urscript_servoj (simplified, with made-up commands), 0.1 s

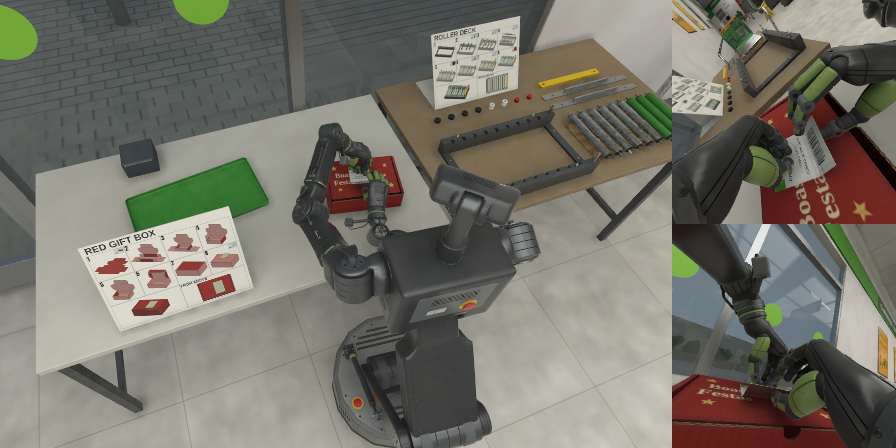R joints 22 1 -63 94 -78 -76 98, 514 32 120, 91 -1 -41, 38 -33 86, 23, tips 14 26 124, 24 64 125, 4 64 125, -13 63 121, -27 64 110. L joints 66 11 -46 55 79 -85 -59, 578 38 98, 0 0 -100, 0 100 0, 4, tips 16 -40 122, 21 -58 124, 4 -61 124, -12 -63 122, -28 -65 109. Torso joints 375. Base. Camera -412 398 1319, 53 -15 -83, -24 -97 2
right: servoj([0.3887, 0.0211, -1.1059, 1.6334, -1.3630, -1.3293, 1.7099])
right: rq_move(194)
right: set_thumb([0.014, 0.026, 0.124])
right: set_index([0.024, 0.064, 0.125])
right: set_middle([0.004, 0.064, 0.125])
right: set_ring([-0.013, 0.063, 0.121])
right: set_little([-0.027, 0.064, 0.110])
left: servoj([1.1466, 0.1997, -0.8015, 0.9616, 1.3848, -1.4816, -1.0254])
left: rq_move(244)
left: set_thumb([0.016, -0.040, 0.122])
left: set_index([0.021, -0.058, 0.124])
left: set_middle([0.004, -0.061, 0.124])
left: set_ring([-0.012, -0.063, 0.122])
left: set_little([-0.028, -0.065, 0.109])
set_torso([0.375])
set_base([0.000, 0.000, 0.0000])

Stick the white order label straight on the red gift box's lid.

right: servoj([0.3782, 0.0223, -1.1124, 1.6434, -1.3713, -1.3362, 1.7067])
right: rq_move(188)
right: set_thumb([0.014, 0.023, 0.124])
right: set_index([0.022, 0.064, 0.126])
right: set_middle([0.004, 0.065, 0.125])
right: set_ring([-0.013, 0.064, 0.122])
right: set_little([-0.027, 0.067, 0.110])
left: servoj([1.1431, 0.2024, -0.8020, 0.9617, 1.3837, -1.4812, -1.0274])
left: rq_move(219)
left: set_thumb([0.015, -0.030, 0.125])
left: set_index([0.021, -0.063, 0.126])
left: set_middle([0.004, -0.064, 0.125])
set_base([0.000, 0.000, 0.0001])
